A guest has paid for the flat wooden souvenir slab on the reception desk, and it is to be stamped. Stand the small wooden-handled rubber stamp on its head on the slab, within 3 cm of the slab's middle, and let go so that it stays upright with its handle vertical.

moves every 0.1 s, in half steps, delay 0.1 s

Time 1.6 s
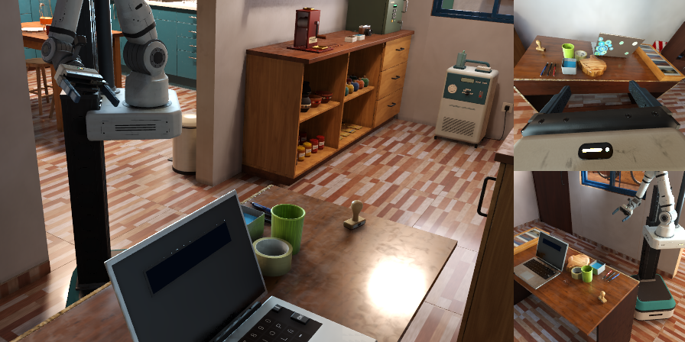C522 R401587582563540433439473426110e390480654

hold
R516504494501498502500
R544512484504496505500
R570520472508496509500
R586524466511494509500
R596524465511492509500
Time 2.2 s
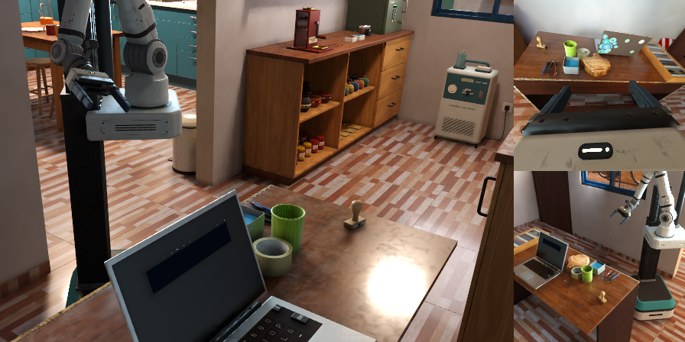C522 R412590577563545437442474423110e394480652

R598526464510492512500
R599526465510492512500
R601526467512494511500
R600526470512494511500
R603526473510492512500
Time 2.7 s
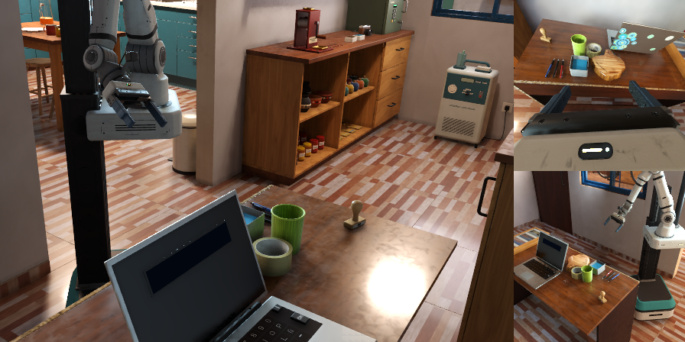C522 R439597567562558447450477417110e407481644

R603528476510492512500
R602528478510492512500
R604526483512492511500
R605526487511492509500
R606526492509492511500
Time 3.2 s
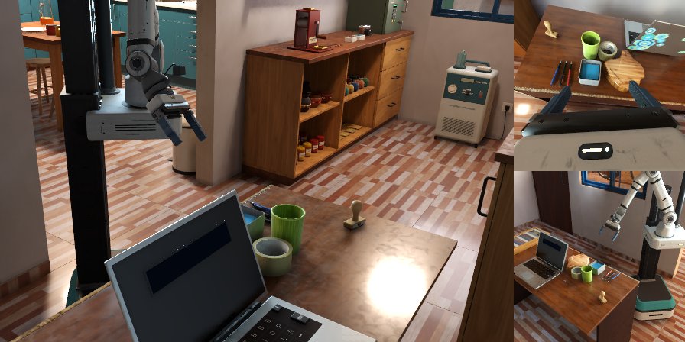C522 R467604561559569458459481411110e421485637

R605526494510492512500
R605526500512492511500
R603526504512492511500
R603526507512492511500
R604526511510492512500
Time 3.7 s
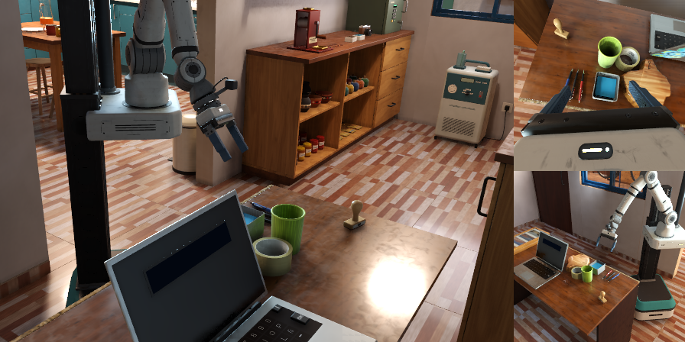C522 R496612561554579470467487406110e437492631

R604526514510494512500
R604524517511494509500
R603524523511492509500
R600524531511492509500
R598524532512494511500
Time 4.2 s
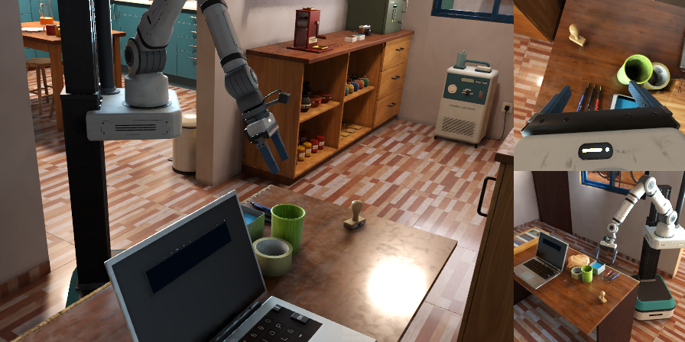C522 R524619565547587482475493403110e455501628

R600524525510494512500
R603528513508494509500
R603532501507496505500
R597534494505498503500
R592534490
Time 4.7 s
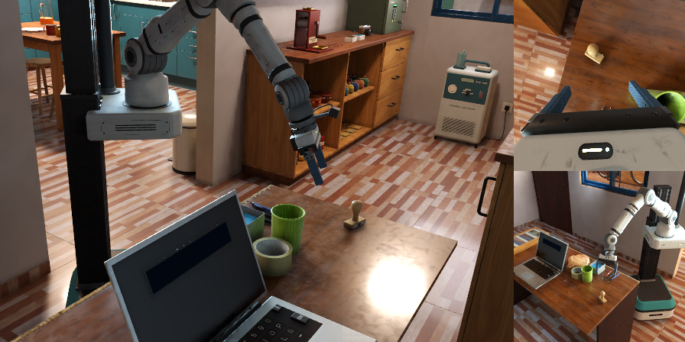C522 R552627569540591492481500402110e472516626

R579536491
R562536492499500498500
R539532493
R523528496
R512518498
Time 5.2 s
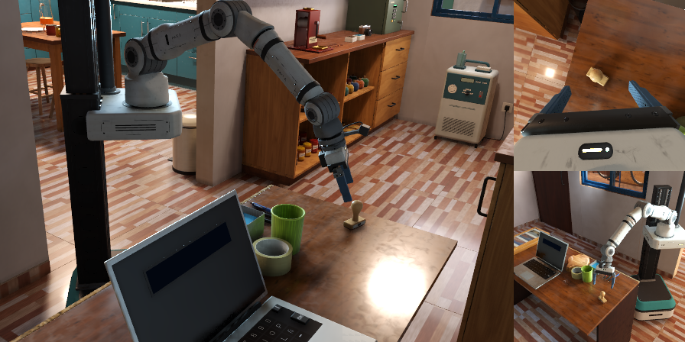C522 R569636567539592492481500402110e484535624

hold
hold
hold
hold
R511520501500500500467
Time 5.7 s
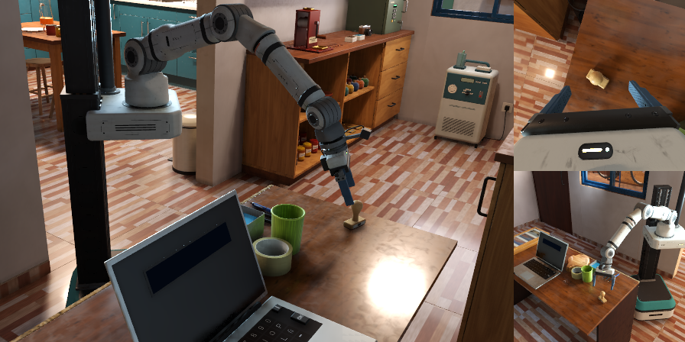C522 R570638567540591492481500402110e485537624

R523540502500500500460
R528554502500500500460
R527552501500500500460
R520544499500500500460
R514534498499500498460
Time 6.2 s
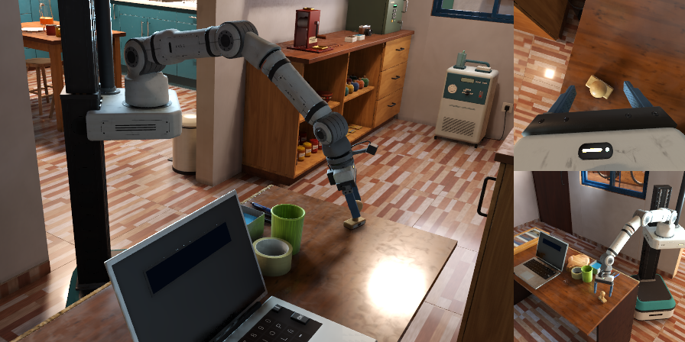C522 R576649567539592492481500402086e489548623

R507518499499500498468
R503504500
hold
R500500500500500500460
R500500500500500500460
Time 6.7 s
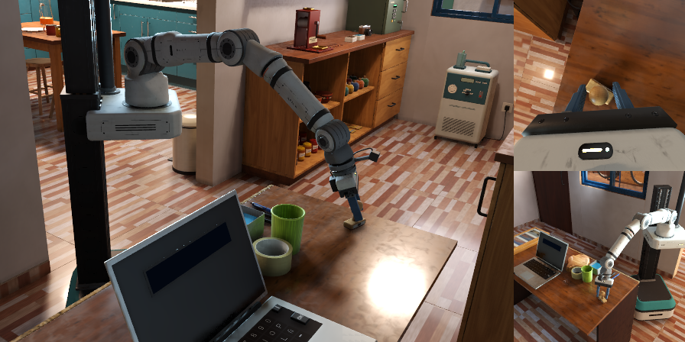C522 R577652567540591492481500402045e490554622

R500498500500500500460
hold
hold
hold
R496478498
R493454495
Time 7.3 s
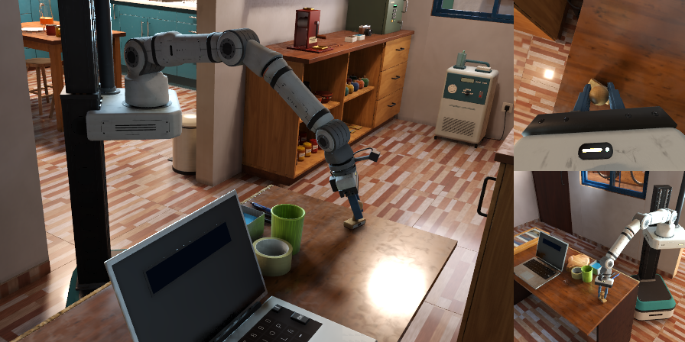C522 R577652567540591492481500402030e490554622

R489434493
R485430492
R482432489
R482444489
R488468492
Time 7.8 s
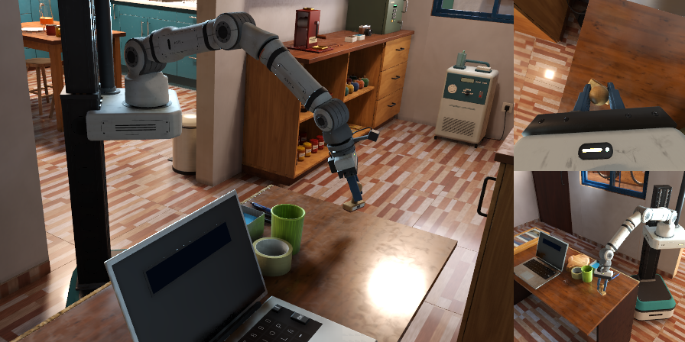C522 R574636565540591492481500402030e486542623

hold
hold
hold
R485476492500506500500
R466454479500512500500
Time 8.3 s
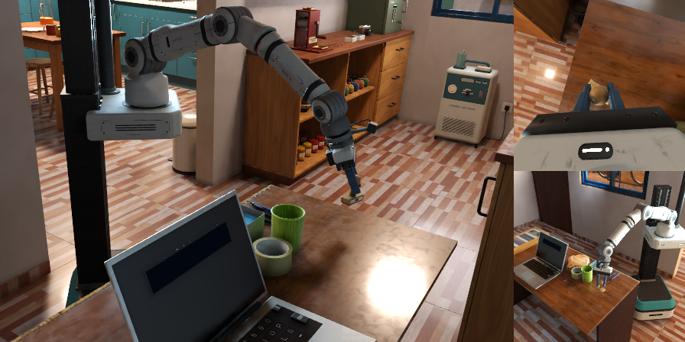C522 R573633564540591492481500402030e485539623

R442444465500516500500
R426450453500518500500
R415464443500520500500
R408480441501522502500
R407492443501522502500
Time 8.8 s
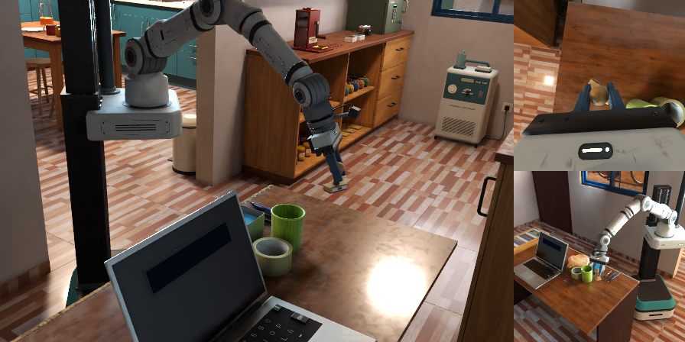C522 R557621554539591486466500406030e475525621

R408498441500520500500
R407500440498520501500
R407500440498522501500
R405500441500522500500
R405498441500520500500
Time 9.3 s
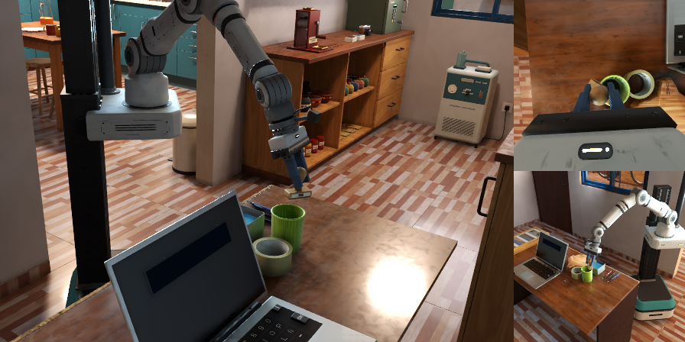C522 R531620538535591479448500414030e463519616

R407498440500520500500
R407500440500522500500
R405504441501522502500
R407506443500520503500
R410516443498520501500
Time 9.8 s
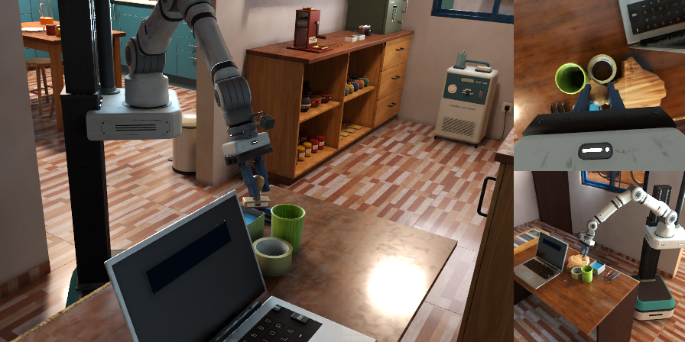C522 R505620522530591473432501426030e451518609

R415530446500520500500
R432552458500514500500
R454570471498508501500
R476574484
R488566492
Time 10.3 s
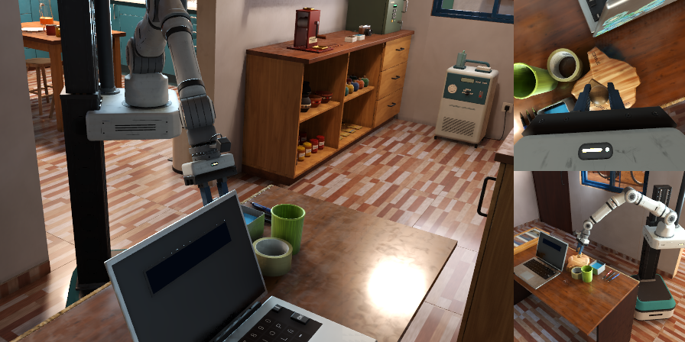C522 R485631510526591469422500437030e443526601

R495550497
R497534500
R500514500
R500504500
hold
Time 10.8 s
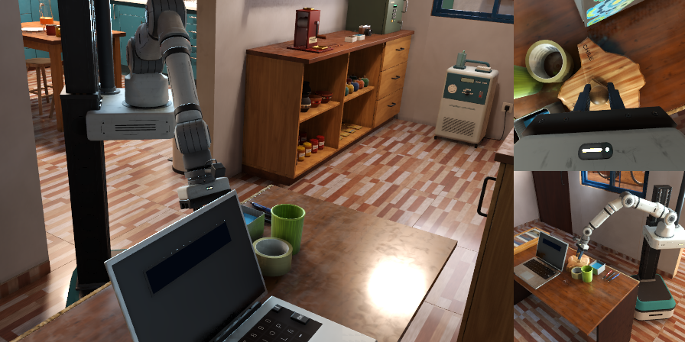C522 R484642509525591468422500437030e444533597

hold
R500504500502500499525
hold
R501504502500500500500
R501500502
hold
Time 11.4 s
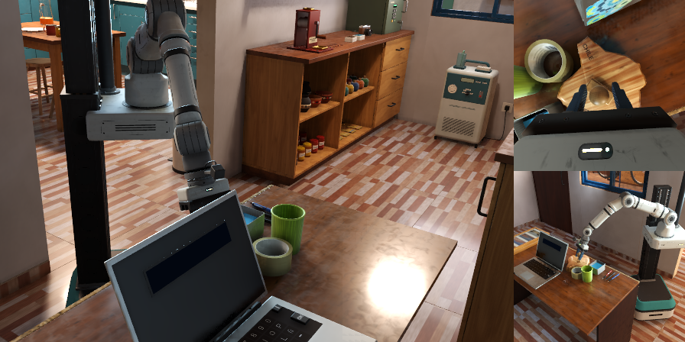C522 R484643509526591468422500437051e444533597

hold
R497490503500500500540
R491470511500500500540
R486448517500500500540
R483434523500500500537
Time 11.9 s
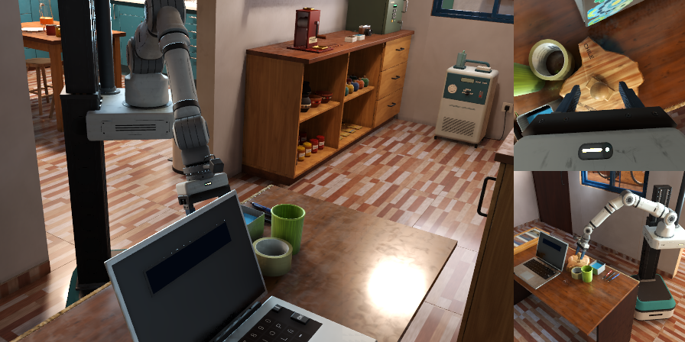C522 R482639510526591468422500437077e443530598

R480428525
R478424527
R480428525
R483438523
R489458515
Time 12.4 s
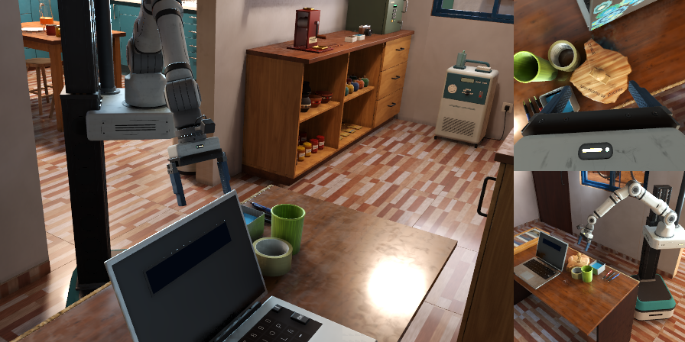C522 R477620517526591468422500437110e438514607

R494480505
hold
hold
hold
hold
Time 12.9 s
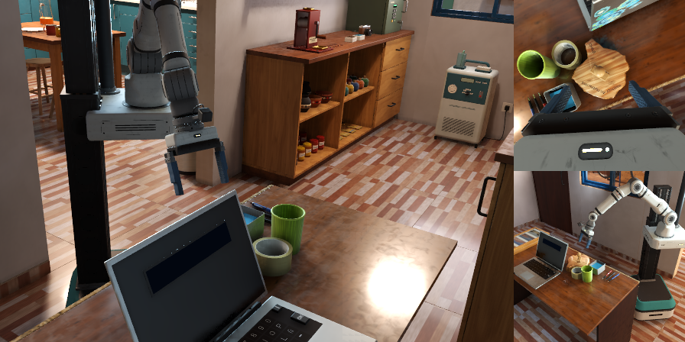C522 R476616518526591468422500437110e437510610

hold
hold
hold
hold
hold
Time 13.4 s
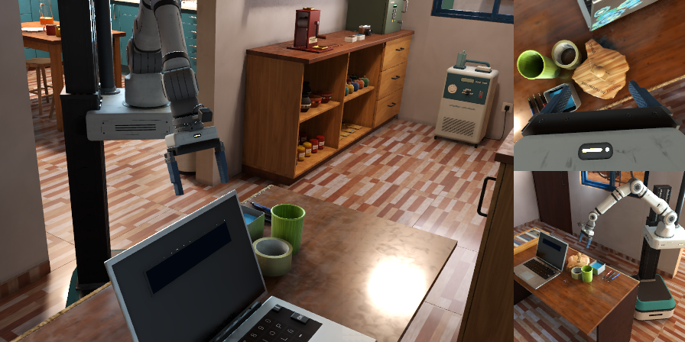C522 R476616518526591468422500437110e437510610

done
